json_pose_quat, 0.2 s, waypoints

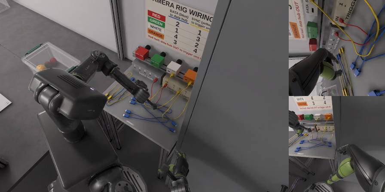R 312 -145 136, -14 61 -78, 98 22 0, 96, tips 15 -12 123, 21 106 124, 4 106 125, -13 107 122, -28 104 102. L 405 315 82, -29 54 -79, -88 -48 -1, 12, tips 15 -28 125, 15 -66 126, 7 -43 74, -10 -40 66, -21 -39 59. Base. Camera 61 -356 1085, 30 50 -81, 85 -53 -1
{"right": {"position": [0.312, -0.145, 0.136], "rotation": [0.261, -0.591, -0.735, -0.207], "gripper": 0.096, "thumb": [0.015, -0.012, 0.123], "index": [0.021, 0.106, 0.124], "middle": [0.004, 0.106, 0.125], "ring": [-0.013, 0.107, 0.122], "little": [-0.028, 0.104, 0.102]}, "left": {"position": [0.405, 0.315, 0.082], "rotation": [0.167, -0.815, 0.481, 0.277], "gripper": 0.012, "thumb": [0.015, -0.028, 0.125], "index": [0.015, -0.066, 0.126], "middle": [0.007, -0.043, 0.074], "ring": [-0.010, -0.040, 0.066], "little": [-0.021, -0.039, 0.059]}, "base": [0.000, 0.000, 0.000]}

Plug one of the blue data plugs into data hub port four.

{"right": {"position": [0.312, -0.145, 0.135]}, "left": {"position": [0.397, 0.314, 0.054], "rotation": [0.156, -0.826, 0.461, 0.284], "middle": [0.006, -0.043, 0.073]}}
